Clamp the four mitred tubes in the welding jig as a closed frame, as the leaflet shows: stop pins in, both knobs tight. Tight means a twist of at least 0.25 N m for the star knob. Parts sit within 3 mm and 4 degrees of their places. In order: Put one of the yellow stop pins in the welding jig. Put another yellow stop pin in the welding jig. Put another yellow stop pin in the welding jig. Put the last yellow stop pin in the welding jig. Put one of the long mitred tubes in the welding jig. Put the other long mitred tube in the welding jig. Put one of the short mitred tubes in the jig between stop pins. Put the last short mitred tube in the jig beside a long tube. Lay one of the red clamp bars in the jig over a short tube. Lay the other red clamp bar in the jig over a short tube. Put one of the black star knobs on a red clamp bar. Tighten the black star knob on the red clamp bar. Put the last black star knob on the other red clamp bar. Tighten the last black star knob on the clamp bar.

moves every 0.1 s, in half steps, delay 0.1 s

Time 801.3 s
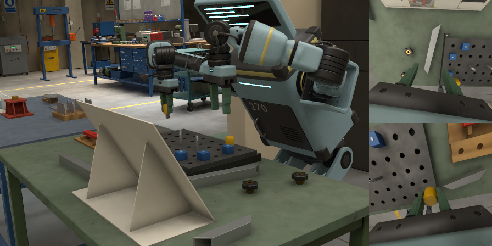C513 R482581678500600500444500583030e471531756 L522559565500600500461500592060e595529555

R576498447
R576500447e498476425
R572506450
R565514455
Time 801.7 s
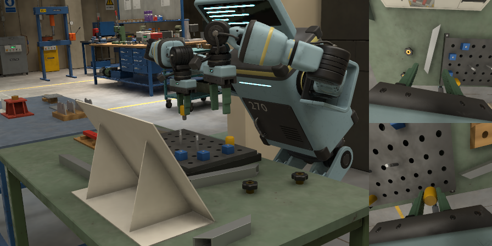C513 R496581669500600500444500583030e470525741 L522559565500600500461500592060e595529555

R543534469
R520548486e497516474
R506546497
R500530500
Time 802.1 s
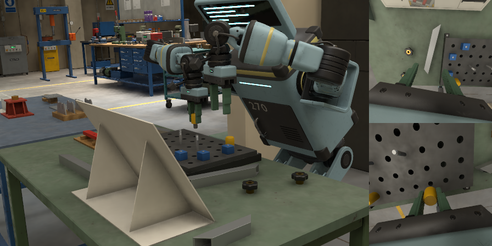C513 R506589662500600500444500583030e470526729 L522559565500600500461500592060e595529555

R500512498
R500504500
hold
hold
R498506498
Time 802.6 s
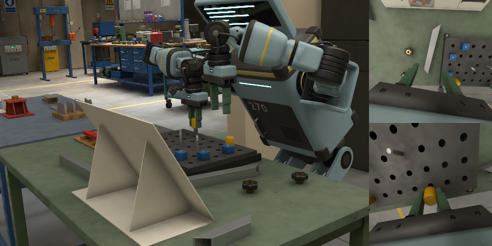C513 R506592662500600500444500583030e469528729 L522559565500600500461500592060e595529555

R496512499
R496514499
R498510498
R500510500
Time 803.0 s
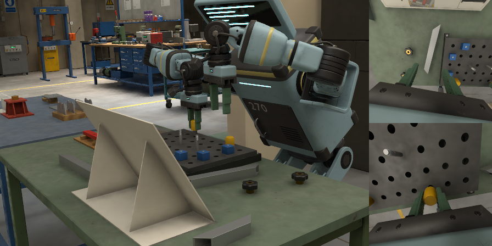C513 R505594661500600500444500583030e469529729 L522559565500600500461500592060e595529555

R500512500
R500514500
R498514498
R498514498
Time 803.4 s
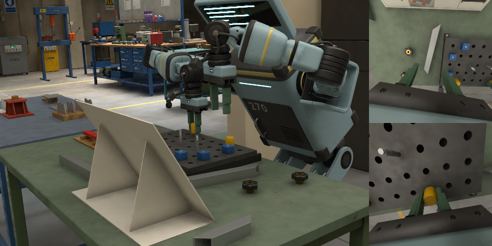C513 R505597661500600500444500583030e468531728 L522559565500600500461500592060e595529555

R498514498
R498512498
R498510498
R498510498
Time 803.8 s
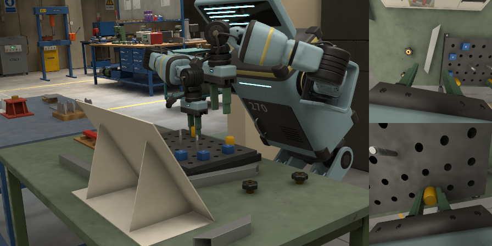C513 R505600661501600500444500583030e468533728 L522559565500600500461500592060e595529555

R498512498e501498496
hold
hold
hold
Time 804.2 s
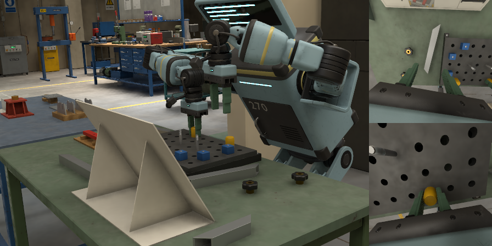C513 R505601661500600500444500583030e468532728 L522559565500600500461500592060e595528555

hold
R498506498
R498500498
R500498498
R499494496500500500500
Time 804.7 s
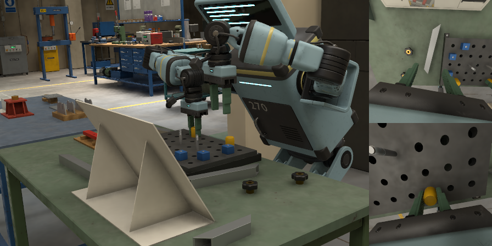C513 R505601661500600500444500583030e468532728 L522559565500600500461500592060e595529555

hold
hold
hold
R498498498498500500517
hold
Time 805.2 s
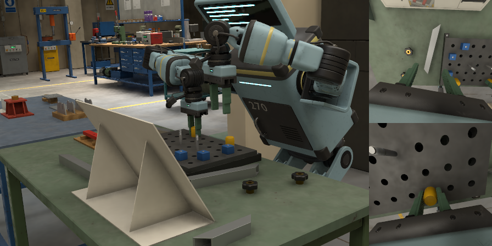C513 R505600661501600500444500583030e468532727 L522559565500600500461500592060e595528555

hold
hold
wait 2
R502478500
R500452500
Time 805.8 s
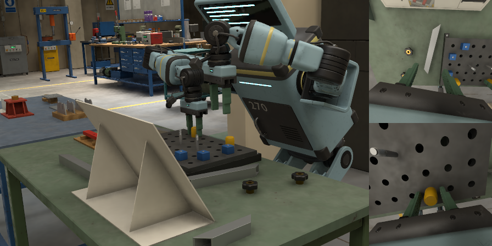C513 R505600661500600500444501583047e468532728 L522559565500600500461500592060e595528555

R493430503
R482422514
R461444532e506478552
R440472548
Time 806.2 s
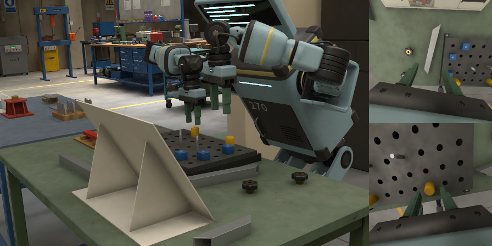C513 R504589662500600499444501583047e469526732 L522559565500600500461500592060e595528555

R427492556
R423502557
R423504557
R426502559
